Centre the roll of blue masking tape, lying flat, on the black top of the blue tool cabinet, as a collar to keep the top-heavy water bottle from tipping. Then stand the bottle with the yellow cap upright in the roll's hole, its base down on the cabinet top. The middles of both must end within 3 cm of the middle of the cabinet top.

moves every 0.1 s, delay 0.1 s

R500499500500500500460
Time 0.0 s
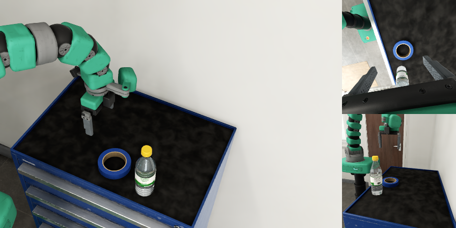C548 R465737454500600500540500592110e419648422

R502505502500500500460
R507514505500500500460
R513525509500500500466
R517534512
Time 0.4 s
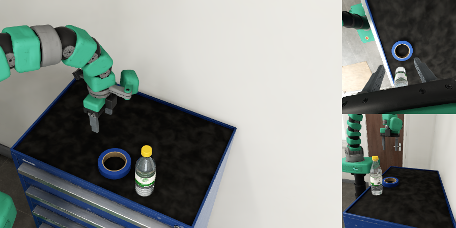C548 R468743456500600500540500592065e423651425

R519541514
R520543514
R518544512
R514547510
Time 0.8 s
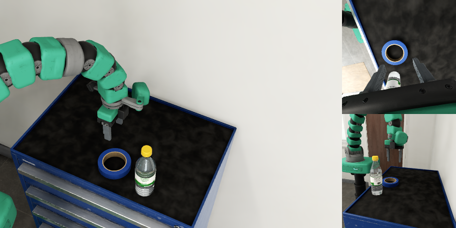C548 R476762462499600499540501592065e434664433

R509543507
R507539504
R505532501
R503525500
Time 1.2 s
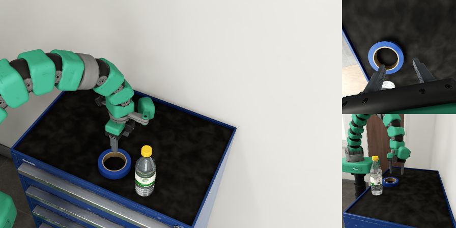C548 R479779464499600500540501592065e441675438

R501515501
R500506500
hold
hold
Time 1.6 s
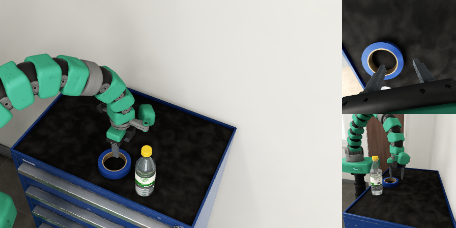C548 R480784464500600500540500592065e442677439

hold
hold
R500498501
R500497501
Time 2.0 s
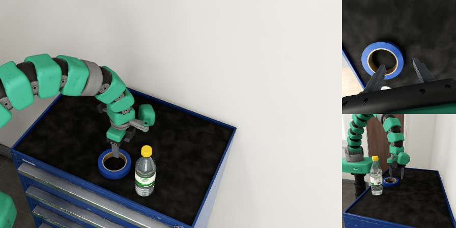C548 R480784464500600500540500592065e442677439

hold
hold
R500499500
R500506501
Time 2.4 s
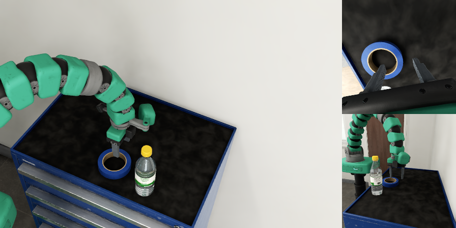C548 R480784464500600500540500592065e442677439

R500513502
R499518502
R499517501
R500513501
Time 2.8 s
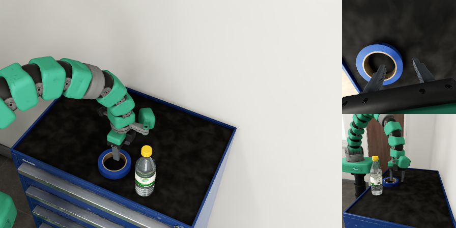C548 R480791465500600500540500592065e444682441

R500508500
R500504500
hold
hold
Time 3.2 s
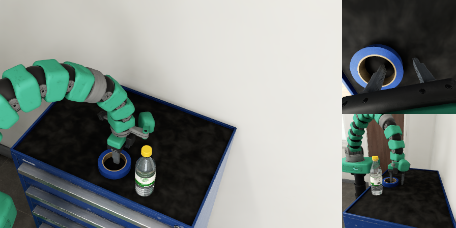C548 R480794465500600500540500592065e445684441

hold
R500498500500500500460
R499498500500500500460
R499498500500500500460
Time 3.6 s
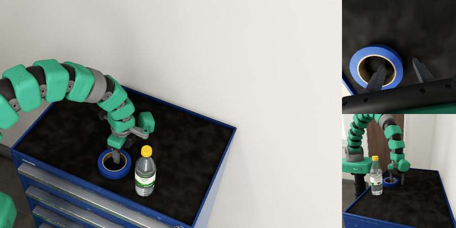C548 R480794465500600500540500592032e445684441

R500498500500500500468
hold
hold
R499495501
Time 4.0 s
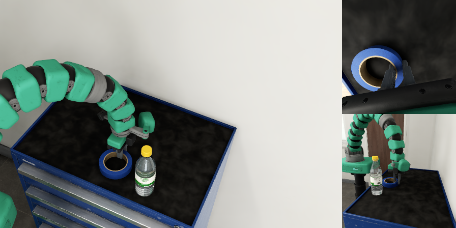C548 R480794465500600500540500592016e445684441

R499489502
R499485502
R500484501
R500487500
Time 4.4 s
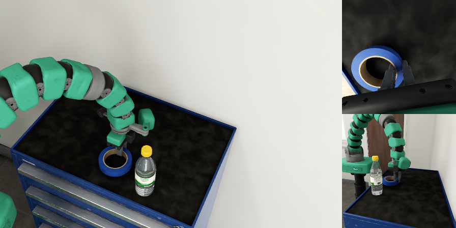C548 R480789465500600500540500592016e444681441

hold
hold
hold
R500498500
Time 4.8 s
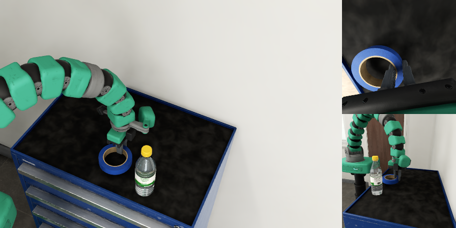C548 R480788465500600500540500592016e443680440

R501497502
R504495511
R508493523
R512494537
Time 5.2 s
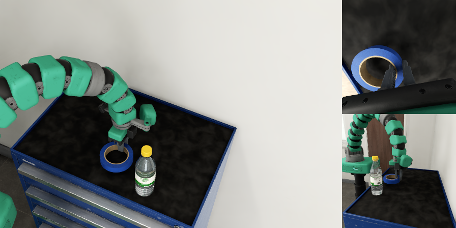C548 R482786470500600500540500592016e444681443

R515496546
R515503546
R513507538
R510513528
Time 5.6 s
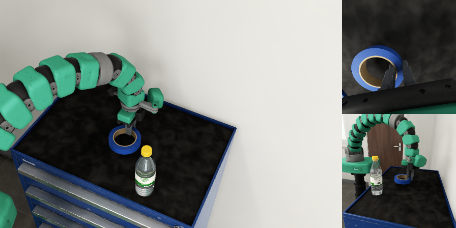C548 R487787488499600499540501592016e449691454

R508515521
R504516512
R501512506
R499506501
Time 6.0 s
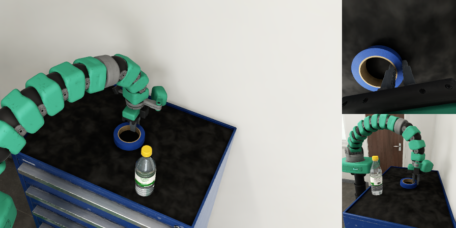C548 R489794495500600500540500592016e452698458

hold
hold
R499501500500500500540
R499501500500500500540
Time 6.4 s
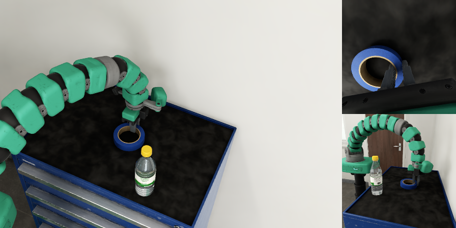C548 R489794495500600500540500592024e452699458

R500501500500500500540
hold
hold
hold
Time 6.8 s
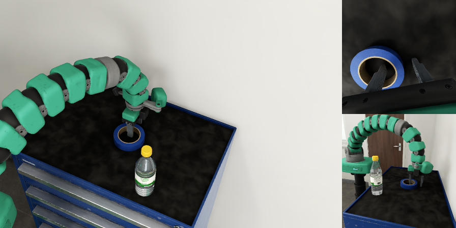C548 R489795495500600500540500592064e452699458

R499492500
R500479499
R500465497
R500454493
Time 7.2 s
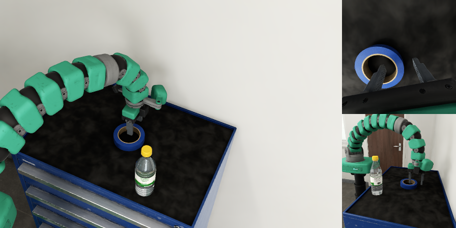C548 R490787494500600501540499592064e450694456

R501448489
R503447486
R504451481
R504453476
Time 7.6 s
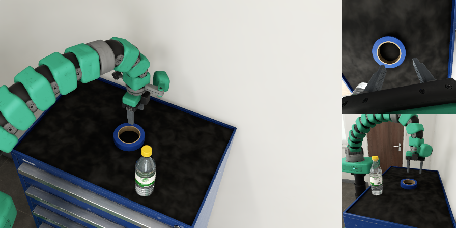C548 R491766488500600501540499592064e448681450

R504454470
R504457466
R505460462
R506464457
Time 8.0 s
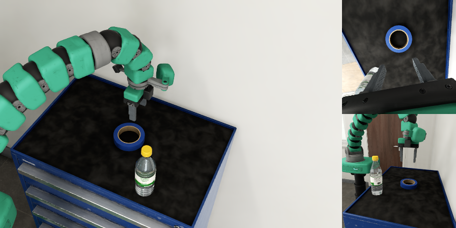C548 R493748474501600501540499592064e446668438

R506469455
R507473455
R508478454
R509485451
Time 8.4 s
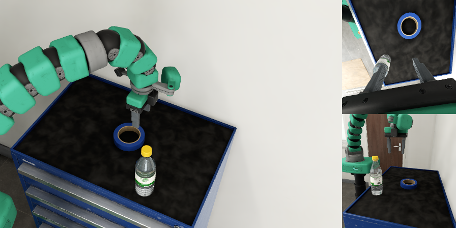C548 R497737455500600501540499592064e446659425

R508491452
R507494456
R505497463
R504501472
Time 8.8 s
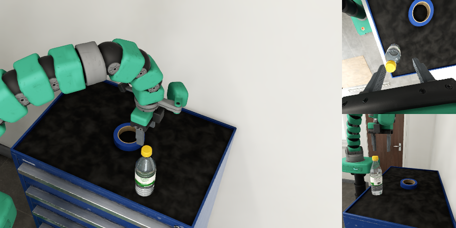C548 R501735437500600501540499592064e446656413

R502502483
hold
R500498498
hold
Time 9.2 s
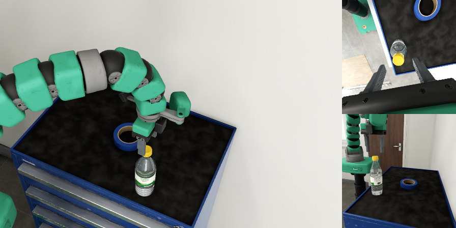C548 R501736433500600500540500592064e447656411

hold
R499507500
R500515500
R500518501e504507498
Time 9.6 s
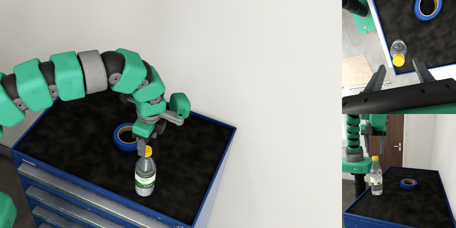C548 R502740432500600500540500592064e448657411

R500517501
R498515501
R499511499
R499504499
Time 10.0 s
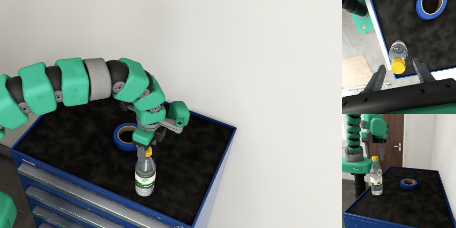C548 R501747432499600500540500592064e449660411

hold
hold
hold
R500498501500500500460
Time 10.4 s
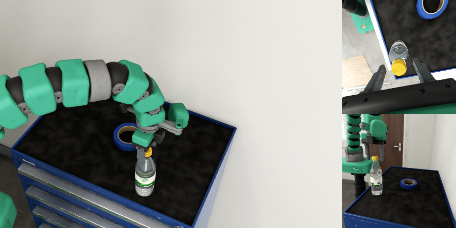C548 R501747432500600500540500592064e449660411

R500498501500500500460
R500498500500500500460
R499498500500500500468
R499497500
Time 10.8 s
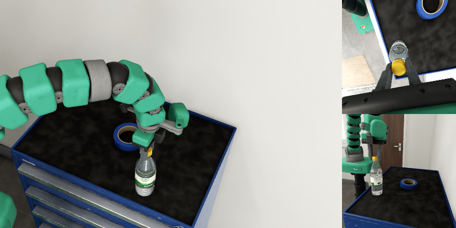C548 R501747432500600500540500592030e449660411

R500488500
R501477500
R500474500
R499478499
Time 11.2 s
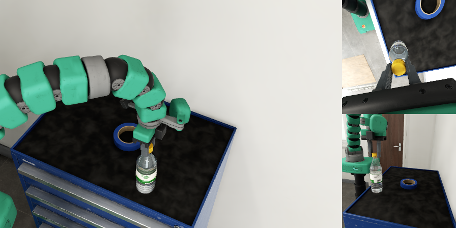C548 R502740432500600500540500592030e448657410

R500486499
hold
hold
hold
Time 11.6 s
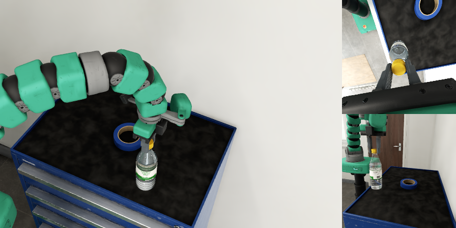C548 R502738432500600500540500592030e448656410

hold
hold
R497495509
R494493519
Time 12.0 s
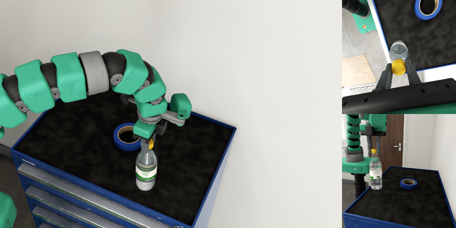C548 R502737433500600500540500592030e448656411

R491492530
R489492537
R488494546
R486496550
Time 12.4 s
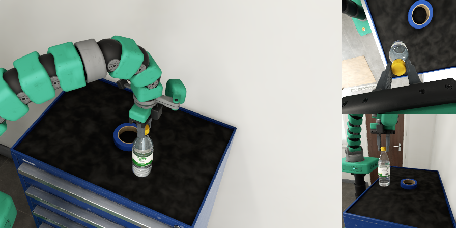C548 R497736449499600499540501592030e445657421

R486496551
R486496549
R486499547
R487501544
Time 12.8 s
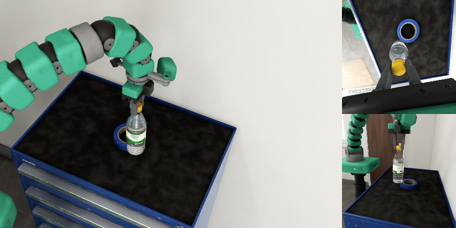C548 R491735469499600499540501592030e443661435

R489501537
R490501528
R493501520
R495502516
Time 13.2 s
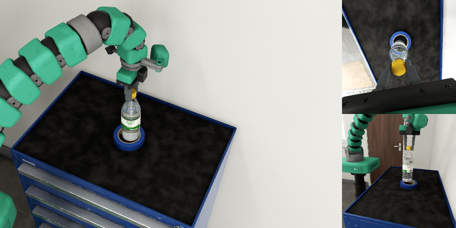C548 R486737482500600500540500592030e442665443

R497501509
hold
hold
hold
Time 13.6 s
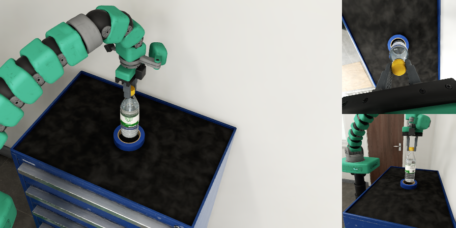C548 R486738485500600500540500592030e442666444

hold
hold
R499497499
hold
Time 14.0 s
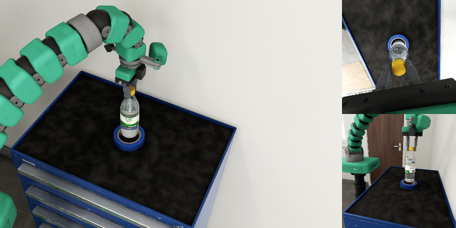C548 R486738485500600500540500592030e442666444

hold
hold
hold
R499501500
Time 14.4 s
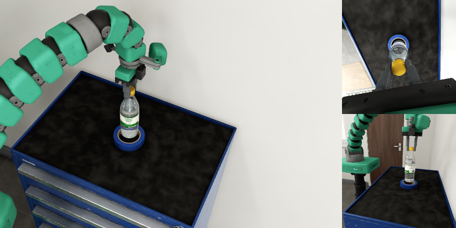C548 R486738484500600500540500592030e442666444

R499506500
R498508500
R499508500
R499509500
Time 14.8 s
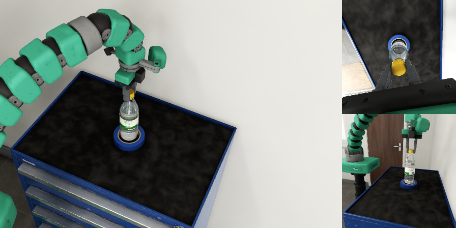C548 R485742484500600500540500592030e441667444

R498510500
R498509499
R500507500
R501502500
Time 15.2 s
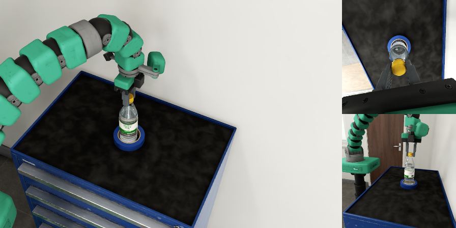C548 R485747484499600500540500592030e441668445

hold
R500499500500500499500
hold
R500501501500500499540
